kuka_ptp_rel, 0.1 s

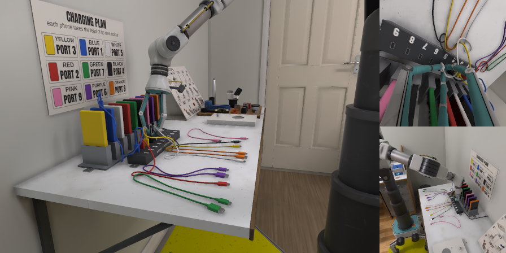R joints 77 37 -119 85 93 -39 -45, 581 -171 48, 3 27 -96, 0 96 27, 0, tips 0 -9 195, 3 4 200, -3 4 200. Torso joints 520. Base. Camera 214 562 286, 30 -92 -25, -95 -30 -2

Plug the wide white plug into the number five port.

PTP_REL {A1 0.10, A2 0.07, A3 0.03, A4 0.07, A5 0.04, A6 -0.09, A7 -0.03}
GRIP(72.9)
